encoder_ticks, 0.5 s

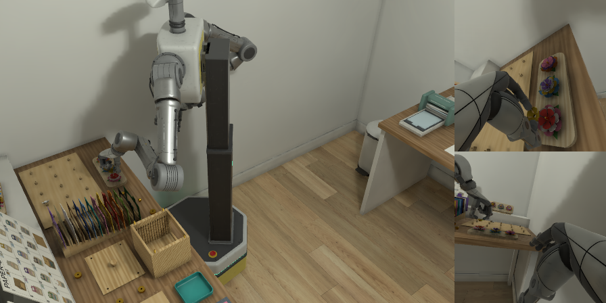R joints -55 37 -25 134 106 -6 -76, 161 -140 58, 32 54 -78, 87 16 47, 104, tips 9 -10 133, 25 112 135, 6 113 135, -11 113 131. L joints -7 53 -53 133 -8 -60 44, 363 231 64, 6 11 -99, -90 44 -1, 10, tips 17 -31 122, 18 -68 124, 7 -47 74, -11 -45 66. Torso joints 868. Base. Camera -226 1709 1349, 3 -79 -62, -100 -4 0
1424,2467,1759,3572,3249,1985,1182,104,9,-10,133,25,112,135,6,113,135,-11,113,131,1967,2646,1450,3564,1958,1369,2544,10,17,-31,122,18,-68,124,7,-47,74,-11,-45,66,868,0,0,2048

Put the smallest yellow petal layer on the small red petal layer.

1424,2468,1759,3573,3249,1986,1182,104,9,-10,133,25,112,135,7,113,135,-11,113,131,1953,2626,1441,3541,1935,1385,2543,0,16,-34,121,18,-66,123,7,-47,74,-11,-45,66,868,0,0,2048
